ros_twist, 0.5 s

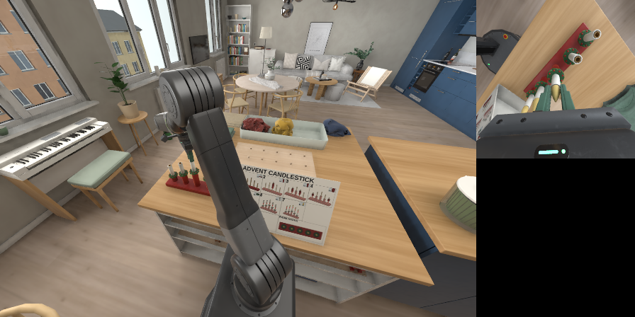R 446 410 239, 0 0 -100, 68 73 0, 18. Base. Head 15 40. Camera -87 25 755, 74 19 -65, 25 -97 0

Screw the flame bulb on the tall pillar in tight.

twist: {linear: {x: 0.001, y: -0.001, z: -0.001}, angular: {x: 0.00, y: -0.01, z: -2.04}}
gripper: {position: 0.015}
cmd_vel: {linear: {x: 0.000, y: 0.000}, angular: {z: 0.000}}
head: {pan: 0.00, tilt: 0.00}
